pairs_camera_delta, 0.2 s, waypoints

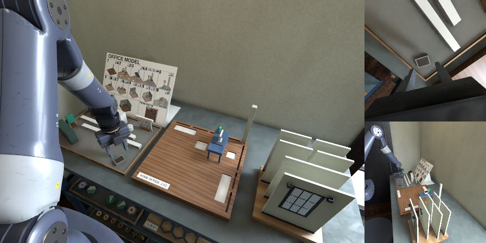R -254 119 769, -1 76 65, 77 -41 49, 52. Base. Camera 660, 1 -76 -65

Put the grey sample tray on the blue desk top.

position x=-8 y=+10 z=+10 rotation rx=+0.0 ry=-0.7 rz=-0.4 | base forward=+0 left=+0 turn_left=+0.0
